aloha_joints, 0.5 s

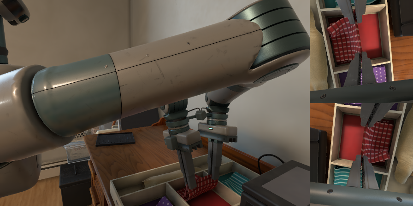R joints 113 30 -125 94 -68 79 57, 609 -233 87, -15 -15 -98, 6 99 -16, 5. L joints 91 -5 -90 94 80 -79 98, 513 -227 86, 14 -22 -97, -6 -98 21, 5. Torso joints 579. Base. Camera 158 -584 423, 52 84 -18, 85 -52 2
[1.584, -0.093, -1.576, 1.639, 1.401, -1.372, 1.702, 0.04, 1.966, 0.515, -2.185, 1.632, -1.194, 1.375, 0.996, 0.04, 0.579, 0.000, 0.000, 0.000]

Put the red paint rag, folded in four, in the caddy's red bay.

[1.538, -0.174, -1.596, 1.541, 1.358, -1.330, 1.694, 0.05, 1.930, 0.581, -2.200, 1.642, -1.265, 1.377, 0.976, 0.02, 0.579, 0.000, 0.000, 0.000]
